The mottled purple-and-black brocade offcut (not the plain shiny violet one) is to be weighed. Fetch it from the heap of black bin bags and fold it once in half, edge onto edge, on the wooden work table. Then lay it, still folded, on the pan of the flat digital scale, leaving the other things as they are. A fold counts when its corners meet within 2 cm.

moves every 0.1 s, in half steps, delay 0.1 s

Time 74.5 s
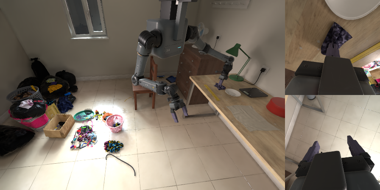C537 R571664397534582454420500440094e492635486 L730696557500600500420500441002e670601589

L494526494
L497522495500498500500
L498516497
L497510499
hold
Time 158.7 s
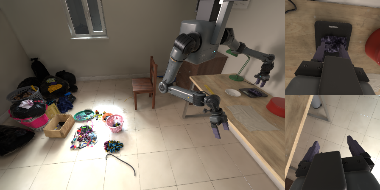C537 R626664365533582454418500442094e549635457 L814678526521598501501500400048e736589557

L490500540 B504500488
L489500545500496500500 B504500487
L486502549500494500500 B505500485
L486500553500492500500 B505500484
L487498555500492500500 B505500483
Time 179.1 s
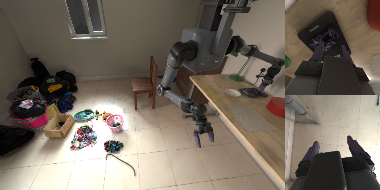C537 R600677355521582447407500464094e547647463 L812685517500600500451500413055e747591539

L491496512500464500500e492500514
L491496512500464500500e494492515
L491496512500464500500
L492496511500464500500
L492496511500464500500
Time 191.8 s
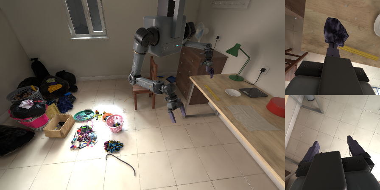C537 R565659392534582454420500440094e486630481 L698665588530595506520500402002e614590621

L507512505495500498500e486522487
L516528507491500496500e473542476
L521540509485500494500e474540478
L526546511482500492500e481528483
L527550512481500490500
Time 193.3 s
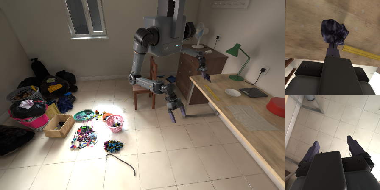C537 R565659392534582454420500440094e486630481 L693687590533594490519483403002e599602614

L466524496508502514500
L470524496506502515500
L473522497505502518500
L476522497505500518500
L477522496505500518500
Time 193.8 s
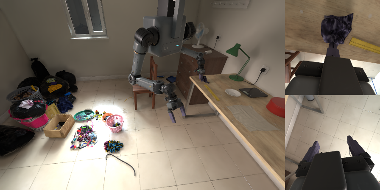C537 R565659392534582454420500440094e486630481 L684694589519598495520491402002e603603613

L479522496505502518500
L483522498504502516500
L486520499503500514500
L488520500502500512500
L491516500502500508500
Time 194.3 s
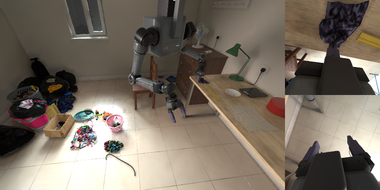C537 R565659392534582454420500440094e486630481 L679700588504600499520498402002e610605611

L495512498501500506500
hold
L500502500501500502500
L498500501
hold
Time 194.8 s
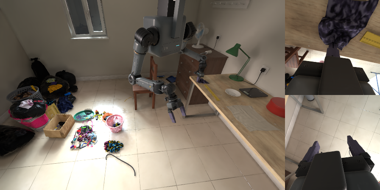C537 R565659392534582454420500440094e486630481 L678702588500600500520500402002e612605610

hold
L500502500
L500504500
L500506500
L500504500500500500511
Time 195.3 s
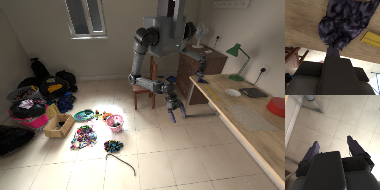C537 R565659392534582454420500440094e486630481 L678702588500600500520500402002e612605610

L498504501
L499504503500500500522
L498504505
L497504506500500500533
L496504505
L497504504500500500520
L497504504
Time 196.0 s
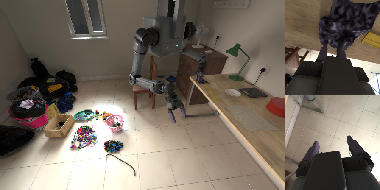C537 R565659392534582454420500440094e486630481 L678702589501600500519500402041e612605611

L496504505
hold
hold
hold
L498486501
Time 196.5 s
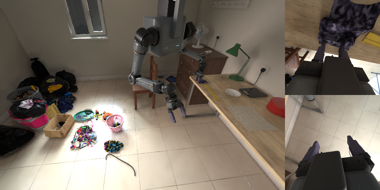C537 R565659392534582454420500440094e486630481 L678702590501600500519500402046e611605611

L498472501
L501456502501498502500
L503448501499500503524
L508452498499506503500e518472520
L510462497501512502500e528462526
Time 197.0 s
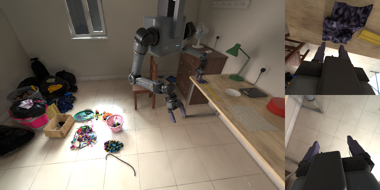C537 R565659392534582454420500440094e486630481 L678691590499600500518500402046e613600614

L511476496500522500500e525468520
L510488497500532500500
L510492497500536500500
L511494496498536501500
L512494498498534501500
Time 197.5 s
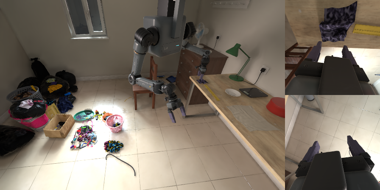C537 R565659392534582454420500440094e486630481 L681687589499600500489500401070e619594618

L515496498500534500500
L514496497500534500500
L513496495500534500500
L513496495500534500500
L514494497500536500500
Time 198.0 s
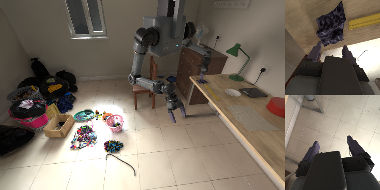C537 R565659392534582454420500440094e486630481 L685686588499600500458500409070e624591619

L514494497500536500500
L514496497500534500500
L514496497500534500500
L514496497500534500500
L514496497500534500500e511498496
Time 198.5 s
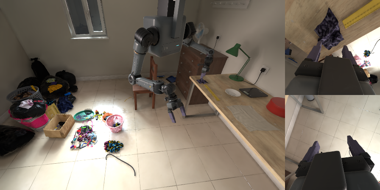C537 R565659392534582454420500440094e486630481 L689684587499600501430500429070e630587619

L513496495500534500500e510500497
L513496495498534501500
L514494497498536501500
L514494497500536500500
L511496496500534500500
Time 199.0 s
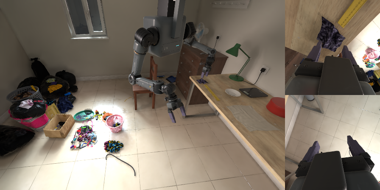C537 R565659392534582454420500440094e486630481 L693683586499600500410499456070e635585618

L514496497500534500500
L514496497499534498500
L513496495499528498500
L508498498500520500500
L506498499500512500500
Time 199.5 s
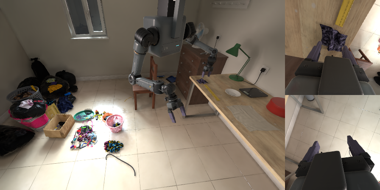C537 R565659392534582454420500440094e486630481 L696682585499600500401499483070e639582618

hold
L498500501
hold
hold
hold
L490510494500504500460
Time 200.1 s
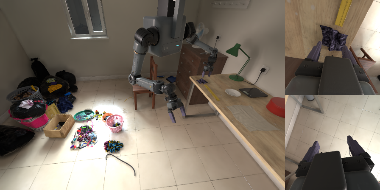C537 R565659392534582454420500440094e486630481 L696682585499600500401499485070e639581618

L477518488500510500460
L465526483500514500460
L461532483501516497500
L466534484501516497464
L472536486500512500500
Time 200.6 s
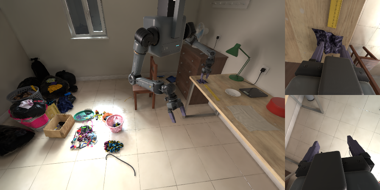C537 R565659392534582454420500440094e486630481 L689688581500600500400500496040e635584618

L486536492
L495534498499502498500
L498532501
L500530500
L502524499
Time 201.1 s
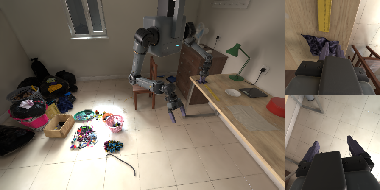C537 R565659392534582454420500440094e486630481 L686698580501600500400501501026e635588616

L500518500
L500514500
L500510500
hold
hold
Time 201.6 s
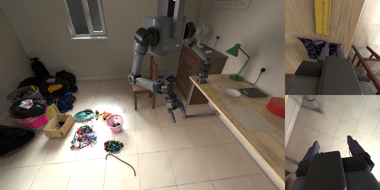C537 R565659392534582454420500440094e486630481 L686702580501600500400501500026e635590615

hold
L500502500
L500504500
hold
L500504500500500500509
L503504501
L507504501500500500519
L509504500
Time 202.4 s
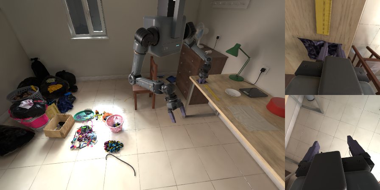C537 R565659392534582454420500440094e486630481 L687702580501600500400501501045e636590615

L509504500500500500510
L509504500
L509504500500500500509
L512504500
L509504500500500500509
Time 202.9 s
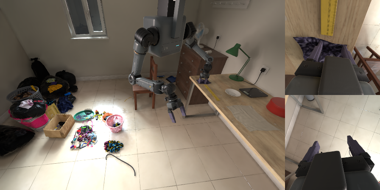C537 R565659392534582454420500440094e486630481 L690702580500600500400500501064e638590613

L510504501
L509504500501500497510
L511504499
L509504500500500500509
L512504500
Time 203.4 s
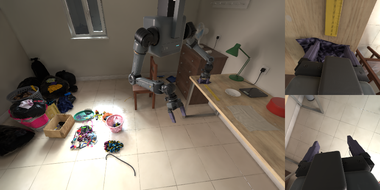C537 R565659392534582454420500440094e486630481 L693702580500600500400500501092e640591612

L509504500
L507504501
hold
hold
L500506500
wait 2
